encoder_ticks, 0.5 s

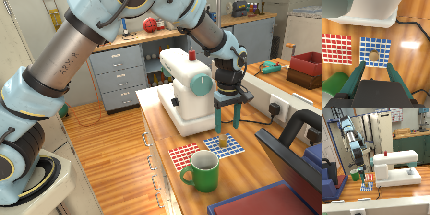R joints 51 44 22 93 -20 48 -66, 629 -472 87, 0 1 -100, 70 -71 0, 55. Torso joints 718. Camera 49 -609 525, 72 48 -50, 49 -86 -13
2630,2546,2300,3101,1818,2592,1301,55,718

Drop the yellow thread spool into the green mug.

2615,2566,2289,3116,1808,2558,1319,55,718
